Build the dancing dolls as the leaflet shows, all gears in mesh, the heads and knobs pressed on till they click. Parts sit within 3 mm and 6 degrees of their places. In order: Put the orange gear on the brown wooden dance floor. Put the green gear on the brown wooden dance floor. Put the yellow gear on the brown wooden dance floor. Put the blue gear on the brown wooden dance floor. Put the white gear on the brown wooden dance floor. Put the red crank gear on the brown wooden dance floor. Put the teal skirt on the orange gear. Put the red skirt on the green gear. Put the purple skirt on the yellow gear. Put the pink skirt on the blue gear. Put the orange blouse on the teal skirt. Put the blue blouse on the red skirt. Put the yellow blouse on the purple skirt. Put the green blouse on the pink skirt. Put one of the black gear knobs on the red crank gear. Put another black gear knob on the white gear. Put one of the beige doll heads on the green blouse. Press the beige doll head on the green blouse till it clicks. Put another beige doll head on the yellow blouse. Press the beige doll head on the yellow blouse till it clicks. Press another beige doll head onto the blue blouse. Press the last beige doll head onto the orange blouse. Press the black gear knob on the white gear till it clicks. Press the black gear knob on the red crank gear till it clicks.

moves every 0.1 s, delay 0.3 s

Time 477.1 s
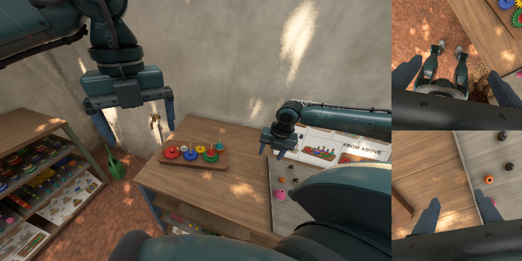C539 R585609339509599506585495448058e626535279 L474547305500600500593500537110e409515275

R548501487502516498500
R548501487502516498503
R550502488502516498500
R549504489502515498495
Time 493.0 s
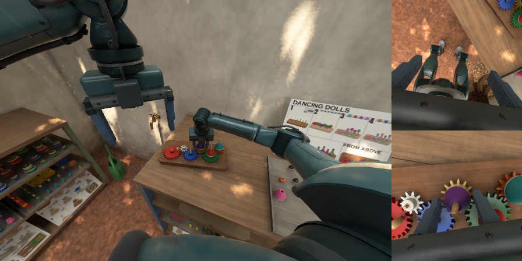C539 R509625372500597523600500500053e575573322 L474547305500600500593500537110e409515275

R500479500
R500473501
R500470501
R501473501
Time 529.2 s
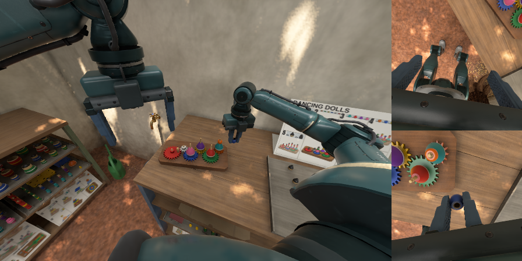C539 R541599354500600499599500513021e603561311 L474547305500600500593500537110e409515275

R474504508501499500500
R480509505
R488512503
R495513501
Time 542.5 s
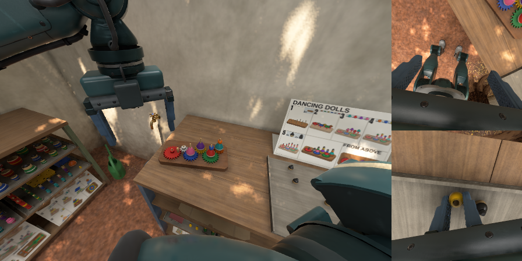C539 R683636286500600500497500400021e630540253 L474547305500600500593500537110e409515275

hold
R500497500
R501493500500499500500
R501485500500498500500
R500479501500497500500
R495473503500496500500
R489468506500495500500
R482469510500495500500
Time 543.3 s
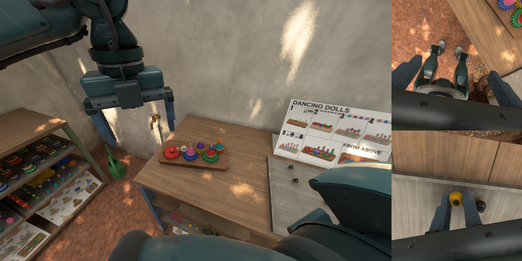C539 R683632287500600500499500400021e629537251 L474547305500600500593500537110e409515275

R475474515500494501500
R467481520500492501500
R462487523500491500500
R459490524500490500500
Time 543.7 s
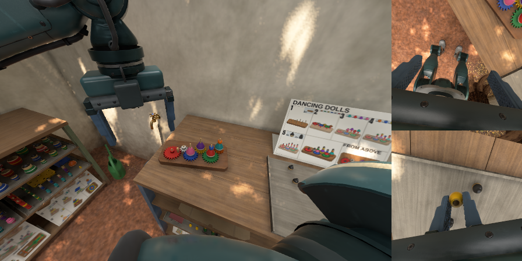C539 R679620289500600500505500400021e628529247 L474547305500600500593500537110e409515275

R457490524500489501500
R457489523500489501500
R457489523500489501500
R457490524500488500500
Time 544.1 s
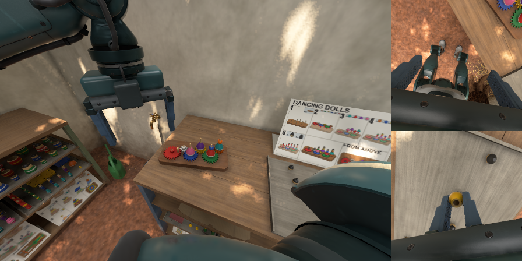C539 R661613300500600500520500402021e626519246 L474547305500600500593500537110e409515275

R457490526500488500500
R456490525500487501500
R457491523500487501500
R456491524500487500500
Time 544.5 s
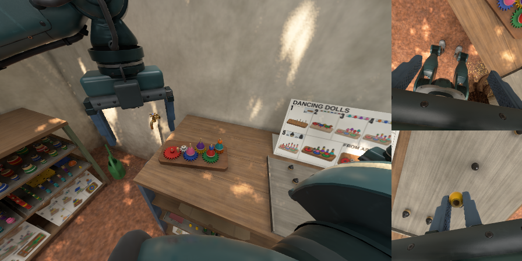C539 R643608311500600500537500407021e625515249 L474547305500600500593500537110e409515275

R456492525500487500500
R454492525500486501500
R453493524500486501500
R453494523500486500500
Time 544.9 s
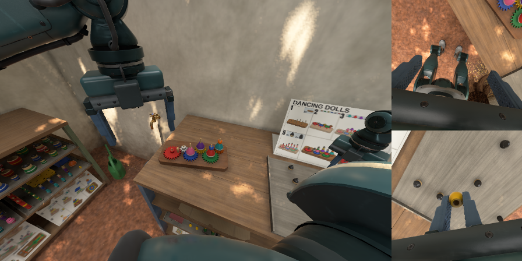C539 R624604321500600500554499416021e625516256 L474547305500600500593500537110e409515275

R453496522500486500500
R454496521500487500500
R456495521501487501500
R456496521501486501500
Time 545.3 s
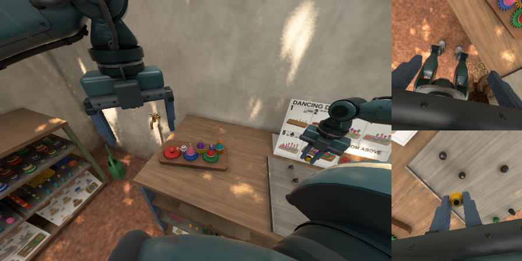C539 R604601332500600499571499429021e626522267 L474547305500600500593500537110e409515275

R455498520500487500500
R453500519500487500500
R454500518500487500500
R453499518500487500500
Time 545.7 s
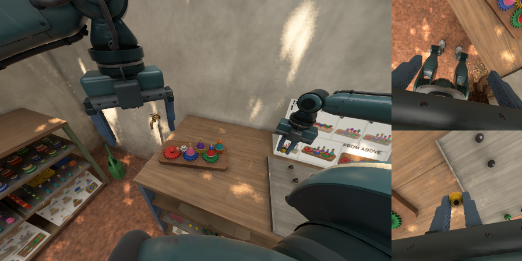C539 R588600340500600500582500443021e626530277 L474547305500600500593500537110e409515275

R453498518500488500500
R452499518500489500500e468531538
R452500517501489500500
R451500517501489500500
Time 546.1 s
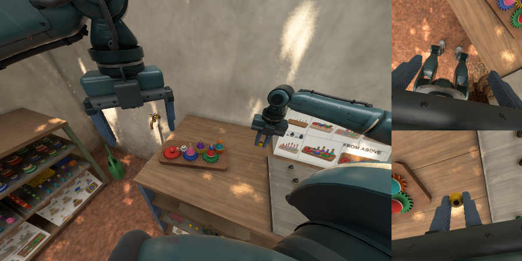C539 R565599349500600499592500462021e615553298 L474547305500600500593500537110e409515275

R451501518500490500500
R452502518500490500500
R452502518500491501500e460502526
R455500517501492501500
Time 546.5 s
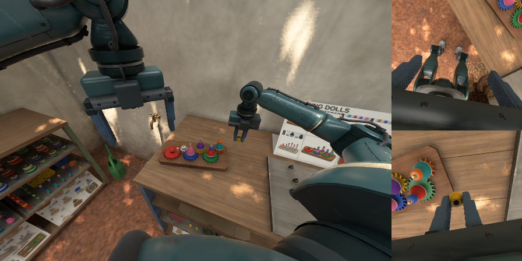C539 R544599357500600500597500477021e599562313 L474548305500600500593500537110e409515275

R459498516501493500500
R463498514501495500500
R467499512500496500500
R473504510
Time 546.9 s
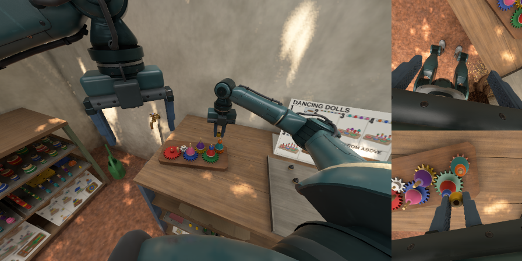C539 R525599365500600500600500490021e581563324 L474547305500600500593500537110e409515275

R480508508501499501500
R488512505
R494514502
R498514500500500500500
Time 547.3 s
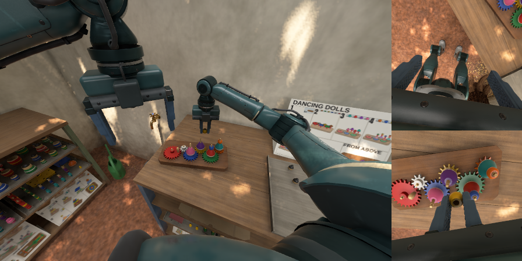C539 R513599369500600499600499495021e571562327 L474547305500600500593500537110e409515275

R500512499
R500509499
R500507500
R500504500
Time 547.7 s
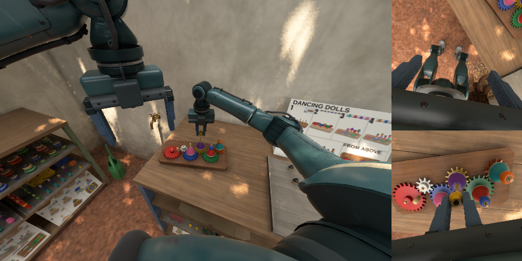C539 R509605371500600500600500495021e568565327 L474547305500600500593500537110e409515275

hold
hold
R500501500
R500503500e502497500
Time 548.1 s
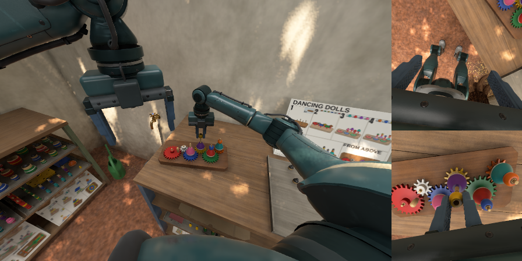C539 R509608371500600500600500495021e569566327 L474547305500600500593500537110e409515275

R501504500
R501503500
R501503500
R501502501
hold
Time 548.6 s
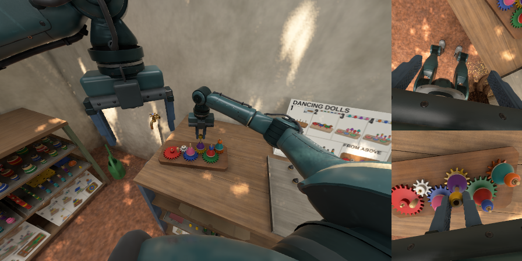C539 R509609371500600500600500495021e569566327 L474548305500600500593500537110e409515275

hold
hold
R500501500
R500503500
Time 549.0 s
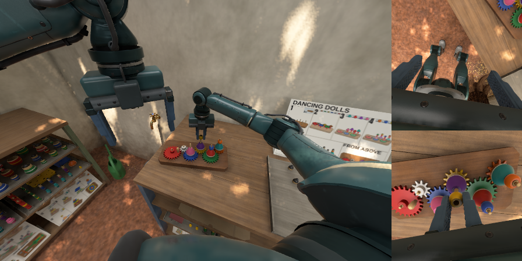C539 R510610371500600500600500495021e569566327 L474548305500600500593500537110e409515275

R500504500
R499504500
R500504499
R500504499
hold
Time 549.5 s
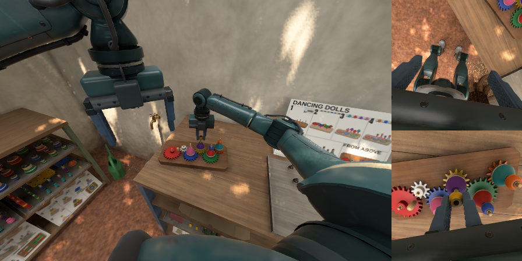C539 R509611371500600500600500495021e569567326 L474547305500600500593500537110e409515275

R501501500
hold
hold
R501502500
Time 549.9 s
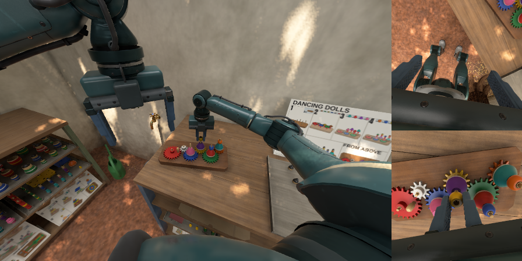C539 R510612371500600500600500495021e569567326 L474548305500600500593500537110e409515275

R501503500
R500504500
R500505500
R500505499
R500505499
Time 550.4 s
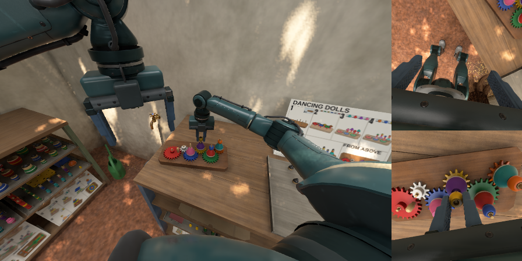C539 R510613371499600500600501495021e570567326 L474548305500600500593500537110e409515275

R500505499
R500505499
R500504499
R500504499
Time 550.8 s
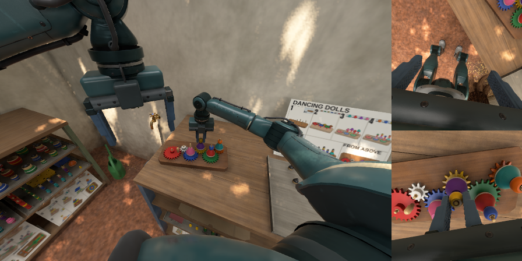C539 R509615371500600500600500495021e569568326 L474548305500600500593500537110e409515275

hold
hold
hold
R500501499499500500516
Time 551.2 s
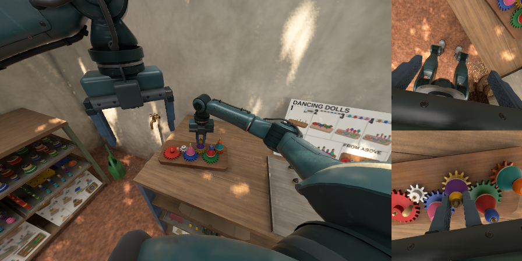C539 R509617371500600500600500495021e569569326 L474548305500600500593500537110e409515275

hold
hold
hold
hold
hold
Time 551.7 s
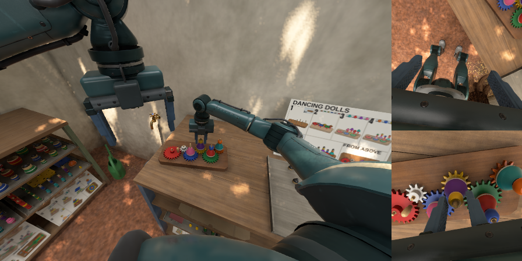C539 R509617370500600499600500495037e569569326 L474548305500600500593500537110e409515275

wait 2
R500496501
R500491501
R499484501
R498479501
R498475500
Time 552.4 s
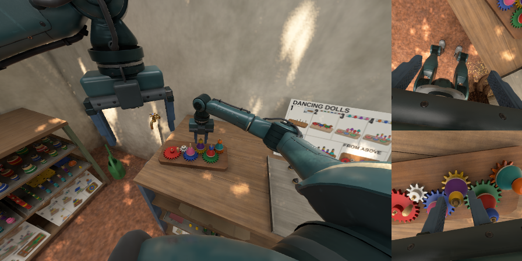C539 R509616371500600499600500495037e569569326 L474547305500600500593500537110e409515275

R500476498
R506482495
R513489492
R521496486500502500500
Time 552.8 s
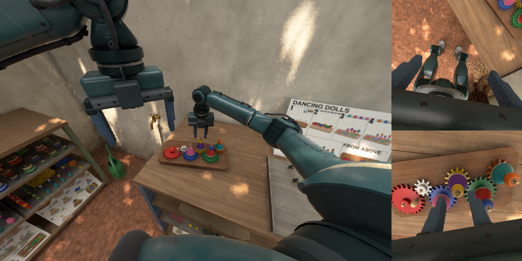C539 R509607371499600500600500495037e569566327 L474548305500600500593500537110e409515275

R527500481499504500500
R534502476498506500500
R537502473498507501500
R541504471498509501500e547495477
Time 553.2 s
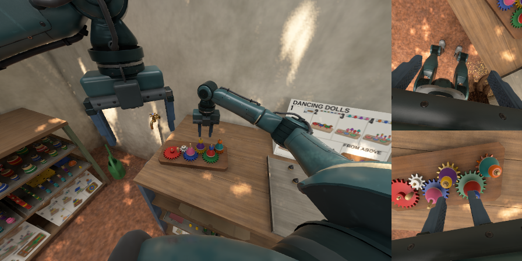C539 R515603366500600500600500493037e574564326 L474548305500600500593500537110e409515275

R543504472498510501500
R543504472497511501500
R542504471497511501500
R542504471497512501500
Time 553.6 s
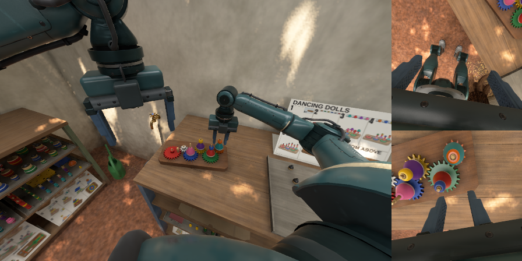C539 R534604353498600498598502480037e597563314 L474547305500600500593500537110e409515275

R543503471497512501500
R543503472497513501500
R541504473497513502500
R539505472497513502500
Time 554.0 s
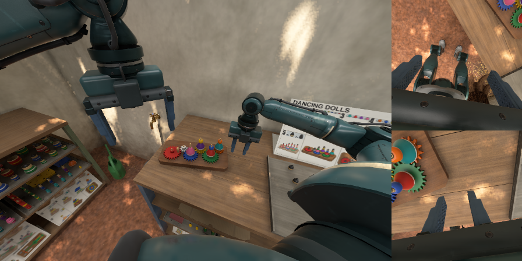C539 R552605340495600494593502463037e615554299 L474547305500600500593500537110e409515275

R538506469497512501500
R537507464497512501500
R534508461497512501500e504458459
R529510458497512501500
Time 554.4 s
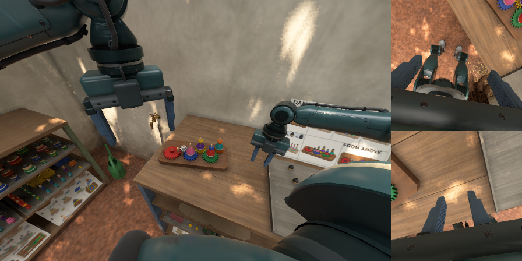C539 R567607329492599492585503448037e623539285 L474547305500600500593500537110e409515275

R524513456497512502500
R519516453497511501500
R515517453498509501500
R514516454498508501500
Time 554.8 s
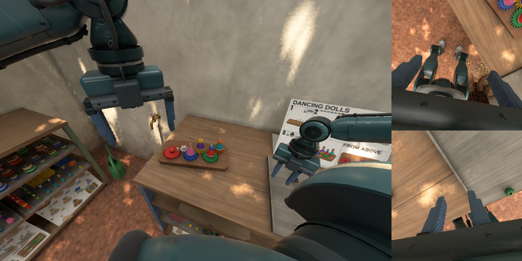C539 R581612309488599490573502432037e625517264 L474547305500600500593500537110e409515275

R514515455498508501500e494484480
R512514460498506500500
R509514467499503500500
R507517476499502500500
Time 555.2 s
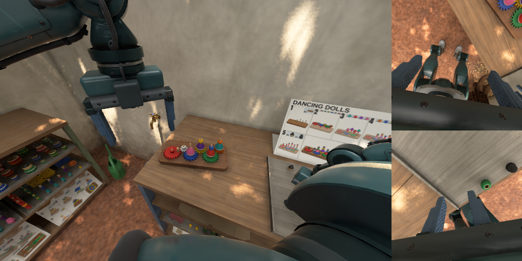C539 R587619289485598489563501422037e622508254 L474547305500600500593500537110e409515275

R505520485
R504520492
R502518497
R500516500
